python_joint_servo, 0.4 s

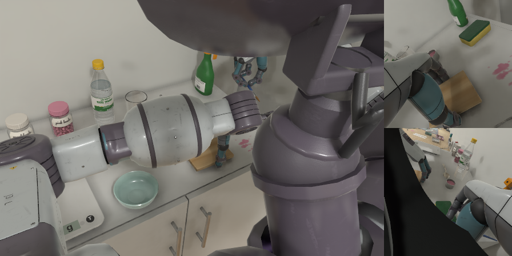R joints 72 58 -22 74 99 -99 -59, 691 -524 102, -19 8 -98, 35 94 1, 0, tips 24 45 134, 27 67 136, 9 56 79. L joints 97 1 -89 107 31 -102 95, 556 -277 25, 0 1 -100, -100 6 0, 85, tips 22 -5 154, 30 -110 155, 6 -110 155. Torso joints 395. Camera 70 162 639, 62 -47 -64, -54 -83 8
right.servo_j([1.250, 1.007, -0.378, 1.299, 1.731, -1.736, -1.031])
right.gripper.move(0.000)
right.move_thumb(0.024, 0.045, 0.134)
right.move_index(0.027, 0.067, 0.136)
right.move_middle(0.009, 0.056, 0.079)
left.servo_j([1.696, 0.017, -1.560, 1.869, 0.536, -1.788, 1.654])
left.gripper.move(0.085)
left.move_thumb(0.022, -0.005, 0.154)
left.move_index(0.030, -0.110, 0.155)
left.move_middle(0.006, -0.110, 0.155)
torso.move(0.395)

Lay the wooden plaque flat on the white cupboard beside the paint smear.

right.move_thumb(0.024, 0.051, 0.131)
right.move_index(0.028, 0.060, 0.132)
left.servo_j([1.709, 0.014, -1.535, 1.880, 0.554, -1.811, 1.644])
left.gripper.move(0.070)
left.move_thumb(0.022, -0.023, 0.153)
left.move_index(0.030, -0.098, 0.155)
left.move_middle(0.006, -0.103, 0.154)
